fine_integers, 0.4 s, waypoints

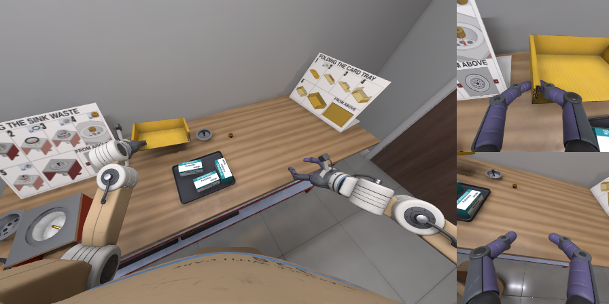R 418 -268 152, 76 30 -57, 46 -88 14, 55, tips 0 -36 146, 0 35 147. L 519 390 154, 72 28 -64, 34 -94 -3, 4, tips 0 13 145, 0 -8 144. Base. Head 0 52. Camera 89 1 648, 62 0 -79, 0 -100 0
41846,-26773,15161,-26033,-7416,-14032,5500,0,-3622,14610,0,3538,14694,51931,39040,15405,-26603,-4449,-12478,418,0,1270,14481,0,-809,14407,0,0,0,-6,9009

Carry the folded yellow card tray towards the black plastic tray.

41882,-26788,15138,-26023,-7402,-14020,5495,0,-3639,14608,0,3591,14713,51966,39009,15411,-26602,-4438,-12474,0,0,175,14004,0,255,13966,-883,4039,-316,-9,9007
